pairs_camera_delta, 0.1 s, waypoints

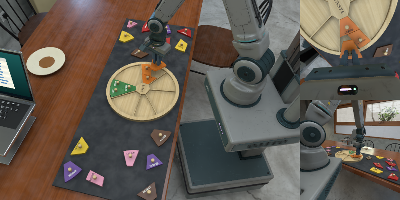R 33 -178 1156, 1 57 82, -78 -51 36, 12. Base. Camera 1661, -1 -57 -82

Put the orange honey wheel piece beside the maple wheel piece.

position x=+0 y=+11 z=+1 rotation rx=+0.0 ry=-5.8 rz=-7.9 grip=-12 | base forward=+0 left=+0 turn_left=+0.0
